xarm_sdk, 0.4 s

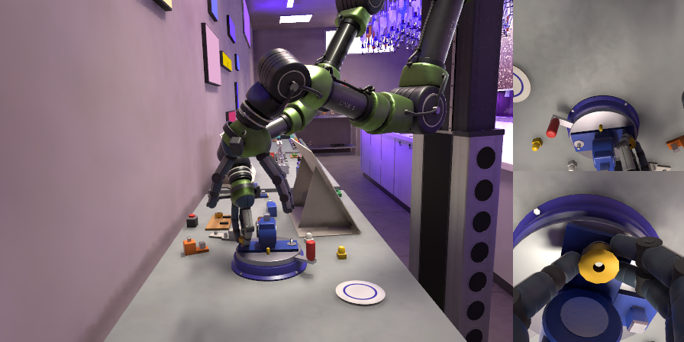R 566 76 73, 0 0 -100, 8 -100 0, 21, tips 0 -21 146, 12 17 147, -12 17 147. L 601 321 233, 0 0 -100, 86 -50 0, 126, tips 0 75 145, 12 -74 147, -12 -74 147. Base. Camera 743 989 415, -23 -96 -18, -97 24 -4
right.set_servo_cartesian([566.0, 76.4, 72.7, -179.8, -0.1, 4.7])
right.set_gripper_position(140)
right.move_thumb(0.0, -20.5, 145.7)
right.move_index(11.5, 17.3, 146.9)
right.move_middle(-11.5, 17.3, 146.6)
left.set_servo_cartesian([600.7, 320.7, 232.7, -179.9, 0.1, 59.8])
left.set_gripper_position(850)
left.move_thumb(0.0, 75.2, 145.4)
left.move_index(11.5, -74.1, 146.5)
left.move_middle(-11.5, -74.1, 146.5)
base.move(0.0, 0.0, 0.0)

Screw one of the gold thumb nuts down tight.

right.set_servo_cartesian([565.3, 76.3, 72.8, -179.4, 0.2, -26.5])
right.set_gripper_position(41)
right.move_thumb(0.0, -12.3, 143.2)
right.move_index(11.5, 11.1, 145.1)
right.move_middle(-11.5, 13.1, 145.1)
left.set_servo_cartesian([600.4, 320.3, 233.0, -179.9, 0.0, 59.8])
base.move(0.1, 0.0, 0.0)
